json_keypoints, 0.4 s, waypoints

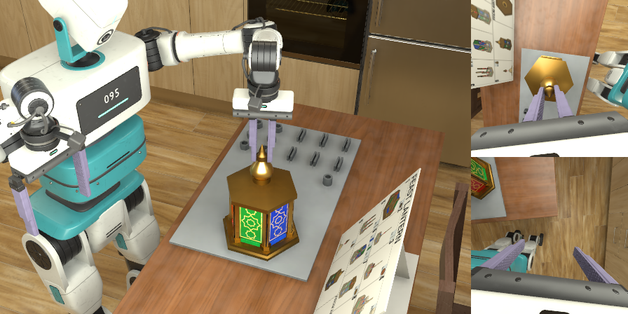R 274 -291 1167, 0 0 -100, 0 -100 0, 128. L 488 124 1134, -1 2 -100, -87 -49 0, 25. Base. Camera 1096 -835 1997, -46 65 -61, 82 57 -1
{"right": {"points": [274.3, -290.6, 1287.3, 274.3, -216.6, 1167.3, 274.3, -364.6, 1167.3]}, "left": {"points": [489.7, 122.2, 1253.9, 468.5, 113.1, 1134.0, 507.9, 135.3, 1133.9]}, "base": [0.0, 0.0, 0.000]}

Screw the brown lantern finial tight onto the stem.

{"right": {"points": [274.1, -290.9, 1287.1, 274.1, -216.9, 1167.1, 274.1, -364.9, 1167.1]}, "left": {"points": [488.5, 122.5, 1253.9, 467.3, 127.0, 1134.0, 509.1, 121.6, 1133.8]}, "base": [0.2, 0.0, 0.000]}
